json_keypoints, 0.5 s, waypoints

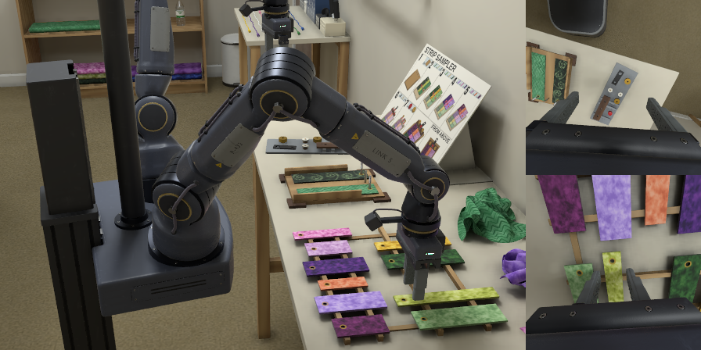R 439 -428 896, 0 0 -100, 17 99 0, 41. L 420 339 1127, 0 0 -100, 0 100 0, 110. Base. Camera -131 -1337 1629, 26 86 -43, 95 -30 -1
{"right": {"points": [438.3, -427.9, 1016.4, 433.3, -457.8, 896.4, 443.8, -397.7, 896.5]}, "left": {"points": [420.6, 339.1, 1247.2, 420.4, 404.2, 1127.2, 420.4, 274.2, 1127.2]}, "base": [0.0, 0.0, 0.000]}

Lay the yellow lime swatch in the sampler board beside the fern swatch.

{"right": {"points": [438.3, -428.0, 995.7, 433.2, -457.8, 875.6, 443.7, -397.6, 875.8]}, "left": {"points": [420.7, 338.9, 1247.1, 420.6, 403.8, 1127.1, 420.6, 273.8, 1127.2]}}
